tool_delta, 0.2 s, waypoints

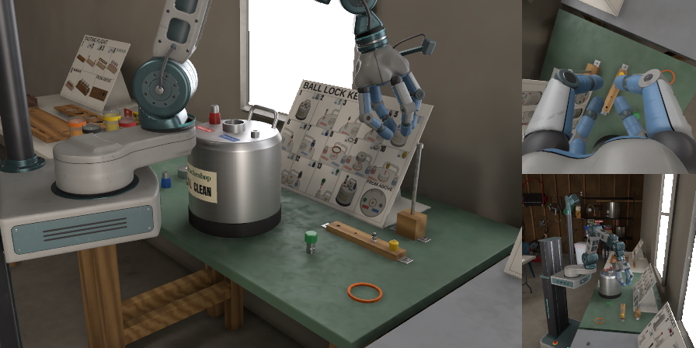R 268 286 1070, 35 93 -5, -89 32 -33, 30, tips 0 -25 158, 24 0 157, 0 25 158, -25 0 157. Base. Camera 554, 0 34 94, 100 -1 0

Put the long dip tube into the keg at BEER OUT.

R476457515490489487500t500500500i500500500m500499499r500500500
